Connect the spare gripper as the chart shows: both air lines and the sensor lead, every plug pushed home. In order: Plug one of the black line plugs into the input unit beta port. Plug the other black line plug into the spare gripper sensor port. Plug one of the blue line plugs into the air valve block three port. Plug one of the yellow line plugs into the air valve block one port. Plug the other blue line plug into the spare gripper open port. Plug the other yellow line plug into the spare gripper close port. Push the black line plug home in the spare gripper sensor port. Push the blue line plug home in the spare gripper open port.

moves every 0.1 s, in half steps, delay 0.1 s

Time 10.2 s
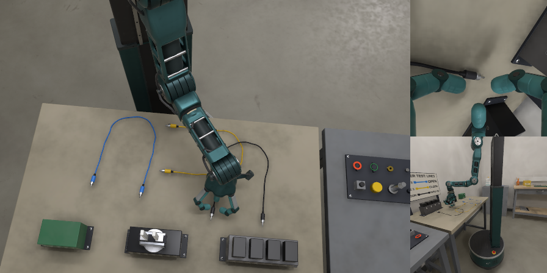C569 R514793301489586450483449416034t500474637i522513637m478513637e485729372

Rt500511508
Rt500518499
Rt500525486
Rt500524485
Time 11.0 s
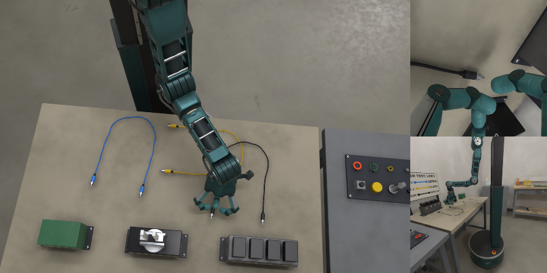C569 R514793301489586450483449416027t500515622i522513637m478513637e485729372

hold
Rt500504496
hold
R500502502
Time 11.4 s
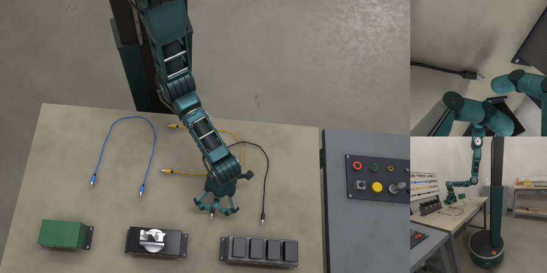C569 R514793301489586450483449416036t500529607i522513637m478513637e485729372

R498512504
R498524504
R496534504498502500500
R498540502
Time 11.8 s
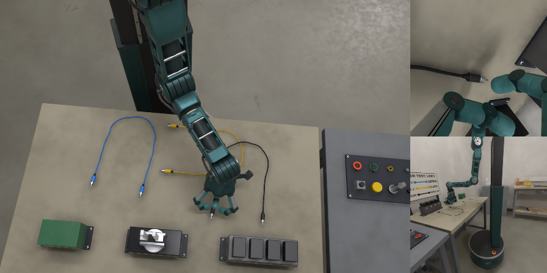C569 R514796302489586450483449416037t500530607i522513637m478513637e484729372

R498536502
R500522500
R500510500
hold
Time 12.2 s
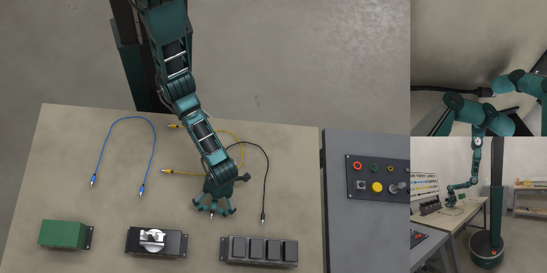C569 R514803302489585449482448417037t500530607i522513637m478513637e485729372

hold
hold
Ri492495503m508495503
Ri490494500m510494500
Ri486492490m514492490
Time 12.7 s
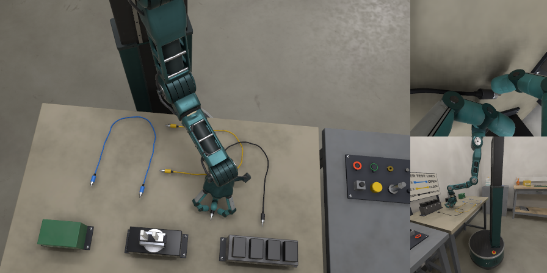C569 R514804302489585449482448417036t500530607i521512637m479512637e485729372

Ri485492489m515492489
Ri486492488m514492488
Ri487492488m514492488
hold
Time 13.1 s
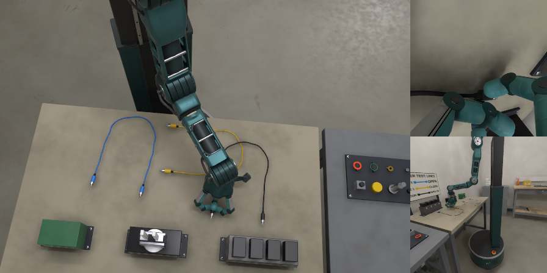C569 R514804302489585449482448417024t500530607i514508635m486508635e485729372

Rt500500499
Rt500499498
hold
hold
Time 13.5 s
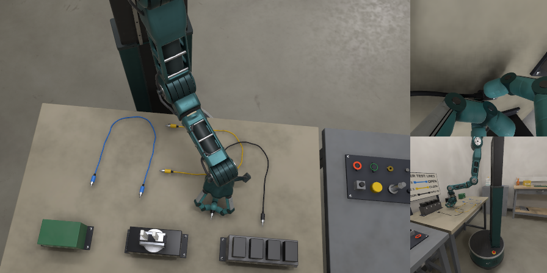C569 R514804302489585449482448417024t500529605i514508635m486508635e485729372

R500508500508500499500
R500514502516500498500
R500510500523500495500
R500508502529500493500
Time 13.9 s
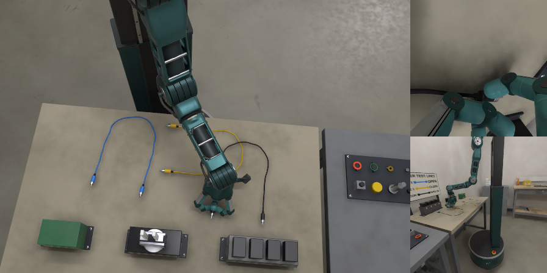C569 R514805302490589456481455413024t500529605i514508634m486508634e486728369

R500504500521500496500
hold
hold
R496480502492500501500
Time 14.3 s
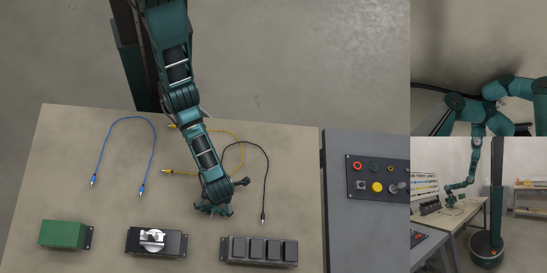C569 R514805302493594467480466408021t500529605i512507632m488507632e487727363

R484458500483500504500
R454446501481498504500
R423442501481496504500
R403446501483496504500
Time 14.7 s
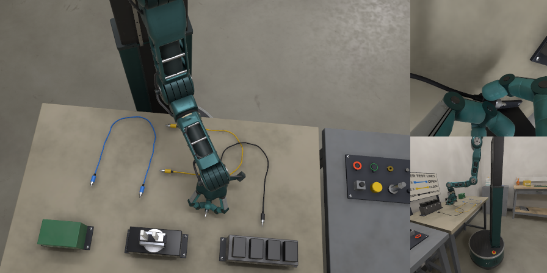C569 R507796302491590456482456412021t500529605i512507632m488507632e484729371

R397454500488498503500
R395462500490498503500
R395466500492496503500
R393472502494496503500
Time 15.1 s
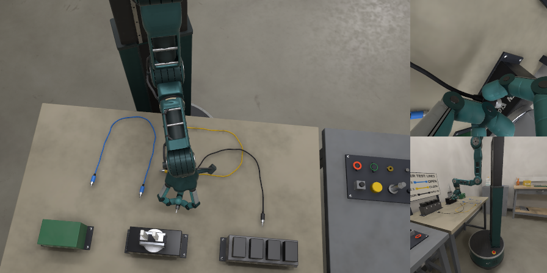C569 R484786303492585448485447416021t500529605i512507632m488507632e478730382

R389476501496498504500
R389478501496498502500
R389480503
R389480503498498504500
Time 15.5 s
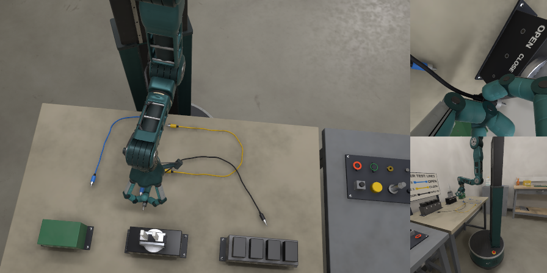C569 R460781303493583445487445418021t500529605i512507632m488507632e478730384

R389480501
R391482504500498502500
R391484502
R387494501502498502500
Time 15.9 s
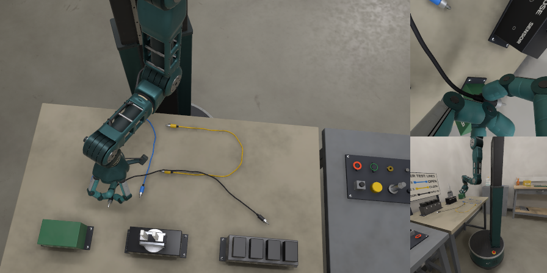C569 R437777304493583444489444418021t500529605i512507632m489507632e475730378

R387510501504498502500
R397536500508498501500
R411560500514496500500
R430578500516496500500
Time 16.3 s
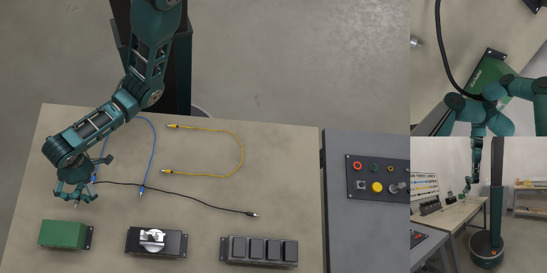C569 R413782305495585447491447416021t500529605i512507632m489507632e463727368

R444582498516498500500
R462566498514500502500
R478542499510500501500
R492520501
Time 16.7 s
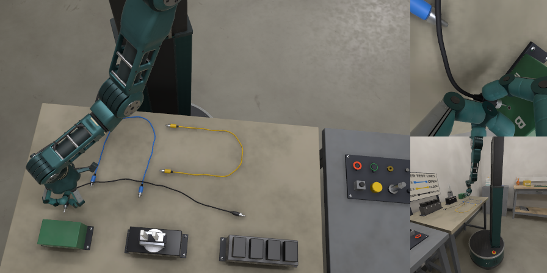C569 R402797305497590456493456410021t500529605i512507632m489507632e451721358

hold
hold
hold
R500500500
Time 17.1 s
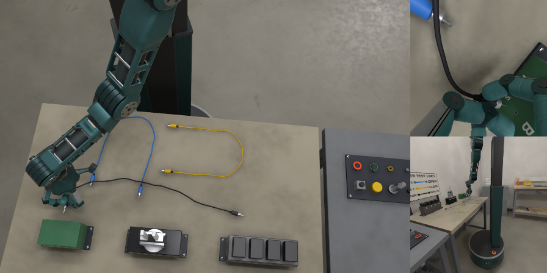C569 R402799305497590457493457410021t500529605i512507632m489507632e449720356

hold
hold
hold
hold
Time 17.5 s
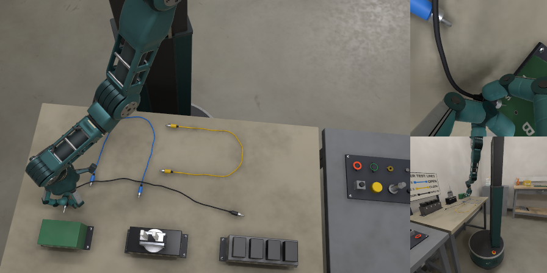C569 R402799305497590458493457410021t500529605i512507632m489507632e449720356

hold
hold
hold
hold
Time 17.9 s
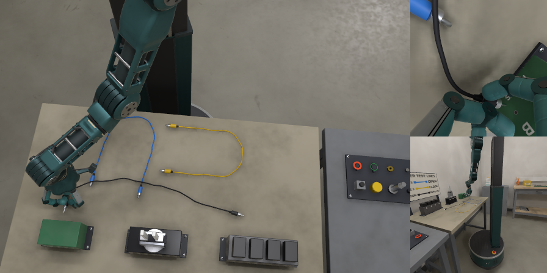C569 R402799305496590457493457410021t500529605i512507632m489507632e449720356

R500500500
hold
R494496495508498501500
R489492489516496500500
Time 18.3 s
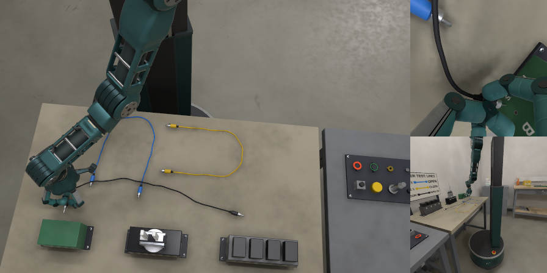C569 R402799305497591458493458410021t500529605i512507632m489507632e449720356

R486488478520496498500
R487488472520496498500
R491492477512498499500
R496496485
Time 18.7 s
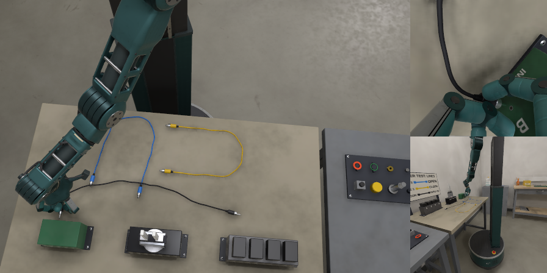C569 R399797300498596471495471404021t500529605i512507632m489507632e442712346

R499498490502500500500
R501498488
R499498488498500500500
R497498490496502500500
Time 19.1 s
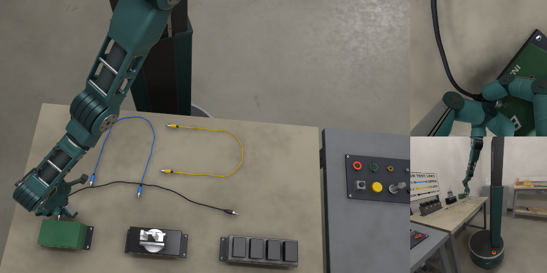C569 R399796298498596472495472404021t500529605i512507632m489507632e439708341

R497498490
hold
hold
hold
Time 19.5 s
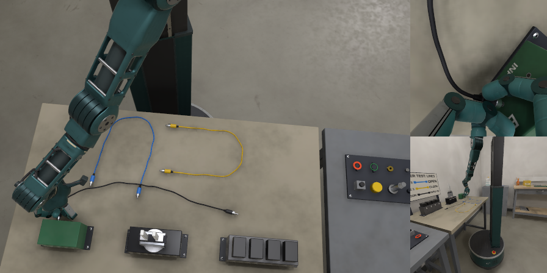C569 R398796297498596471494471405021t500529605i512507632m489507632e439707340

hold
R499498494
R499496490
R500496486
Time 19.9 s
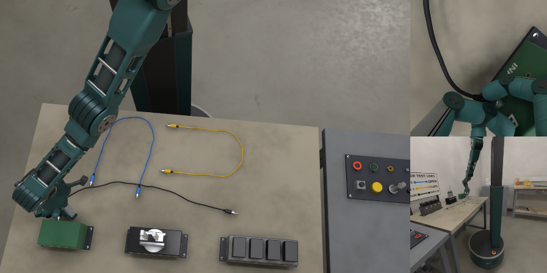C569 R398796297498596471494471404021t500529605i512507632m489507632e438707340

R500496484
R498496482496502502500
R497496477492502501500
R497498475488500501500
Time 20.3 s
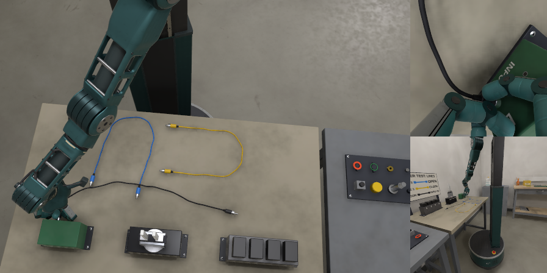C569 R399796296498595470493470405020t500529605i512507632m489506632e438706339

R497498477486500502500
R497496475488500503500
R497496472492500501500
R498494468t500501501
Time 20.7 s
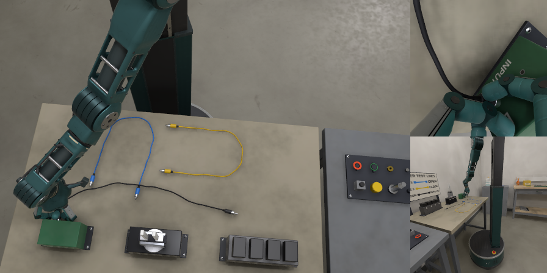C569 R398797295497593463493463407020t500529605i512507631m489506631e440709342

R500502496502500500500
R500502496t500501502
hold
hold
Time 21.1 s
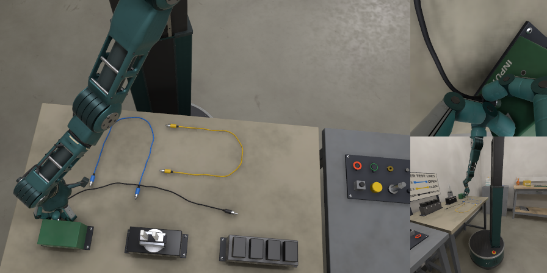C569 R398797295498593463493463407021t500530606i512507631m489506631e440709343

Rt500498496
hold
R501502494t500499497
R500502498
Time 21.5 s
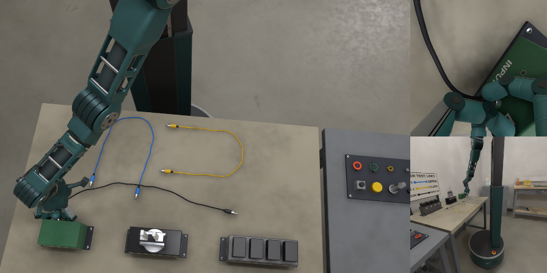C569 R398797295498593463493463407020t500528603i512507631m489506631e440709343

R502502504t500501502
Rt500501502
R502502504t500501503
hold
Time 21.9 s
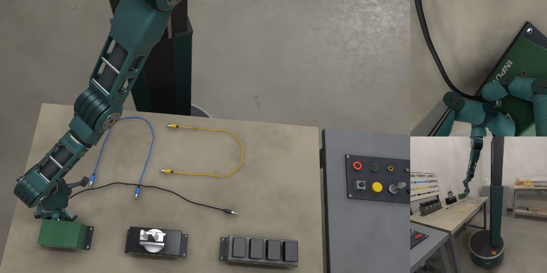C569 R398797295498593463493463407021t500529605i512507631m489507631e440710344

hold
hold
Rt500500499i511507504m489507504
Rt500500498i515509509m485509509
